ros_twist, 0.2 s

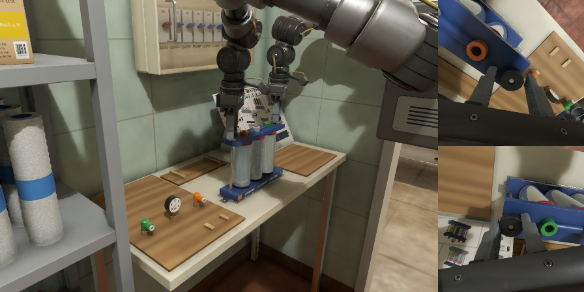R 503 -59 208, 0 0 -100, -35 94 0, 30. L 511 184 207, 0 0 -100, -43 90 0, 42. Base. Camera -16 883 481, 60 -73 -34, -77 -64 1

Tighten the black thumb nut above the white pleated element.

right_twist: {linear: {x: 0.000, y: 0.000, z: 0.000}, angular: {x: 0.00, y: 0.00, z: 0.00}}
right_gripper: {position: 0.041}
left_twist: {linear: {x: 0.000, y: 0.000, z: 0.000}, angular: {x: 0.00, y: 0.00, z: 0.00}}
left_gripper: {position: 0.046}
cmd_vel: {linear: {x: 0.000, y: 0.000}, angular: {z: 0.00}}
